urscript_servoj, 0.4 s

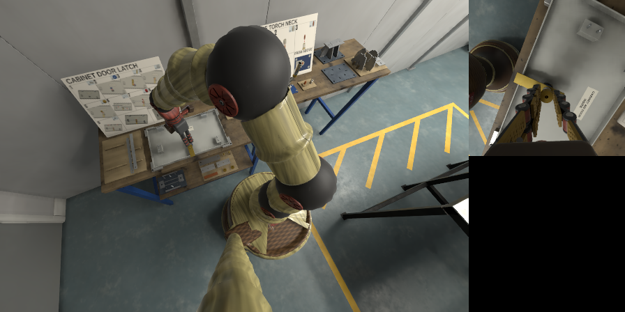R joints -25 1 33 100 0 46 -86, 476 212 70, 0 0 -100, 93 37 0, 22. Torso joints 148. Base. Camera 28 168 755, 35 -18 -92, -44 -90 0
servoj([-0.4450, 0.0125, 0.5772, 1.7433, -0.0048, 0.8031, -1.5025])
rq_move(212)
set_torso([0.148])
set_base([0.000, 0.000, 0.0000])

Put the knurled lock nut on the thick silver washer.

servoj([-0.4445, 0.0152, 0.5800, 1.7435, -0.0039, 0.7976, -1.5036])
rq_move(231)
